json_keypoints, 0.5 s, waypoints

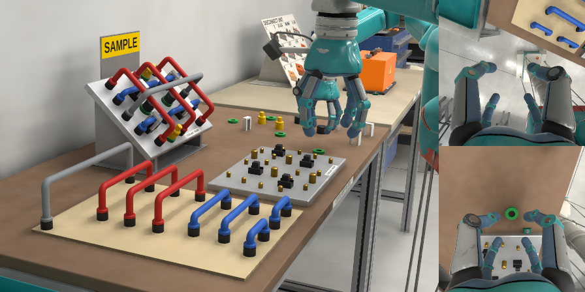R 301 -438 69, 0 0 -100, -38 93 0, 55, tips 0 -34 123, 34 0 123, 0 34 123, -34 0 123. L 398 299 255, 0 -1 -100, 71 -71 0, 70, tips 0 42 123, 41 0 123, 0 -41 123, -41 0 123. Base. Camera 543 1217 477, 1 -96 -27, -100 -2 3
{"right": {"points": [301.5, -438.2, 188.6, 315.7, -472.4, 68.5, 287.3, -403.2, 68.7], "thumb": [0.0, -34.2, 123.1], "index": [34.1, 0.0, 123.4], "middle": [0.0, 34.1, 123.4], "ring": [-34.1, 0.0, 123.4]}, "left": {"points": [398.1, 299.8, 374.9, 429.6, 267.2, 255.0, 366.3, 330.9, 254.7], "thumb": [0.0, 41.8, 123.2], "index": [41.5, 0.0, 123.2], "middle": [0.0, -41.5, 123.2], "ring": [-41.5, 0.0, 123.2]}, "base": [0.0, 0.0, 0.000]}

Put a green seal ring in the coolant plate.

{"right": {"points": [301.4, -438.9, 143.7, 313.0, -467.3, 23.6, 289.4, -409.6, 23.8], "thumb": [0.0, -29.1, 122.8], "index": [27.6, 0.0, 122.3], "middle": [0.0, 27.6, 122.3], "ring": [-27.7, 0.0, 122.3]}, "left": {"points": [398.2, 299.8, 374.7, 429.6, 267.3, 254.9, 366.3, 330.9, 254.6], "thumb": [0.0, 41.3, 123.5], "index": [42.1, 0.0, 122.8], "middle": [0.0, -42.1, 122.8], "ring": [-42.1, 0.0, 122.8]}}
